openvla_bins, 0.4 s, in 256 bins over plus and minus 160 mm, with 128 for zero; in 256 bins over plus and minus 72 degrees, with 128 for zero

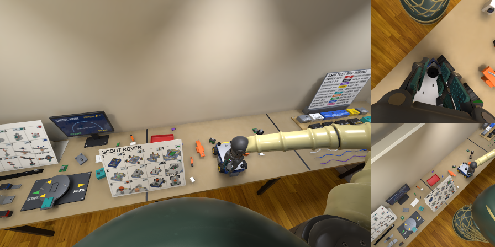R 250 256 859, -2 67 74, -66 -57 50, 31. Base. Camera 1672, 0 -67 -74

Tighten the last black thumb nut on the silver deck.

128 128 128 130 74 68 71 128 128 128
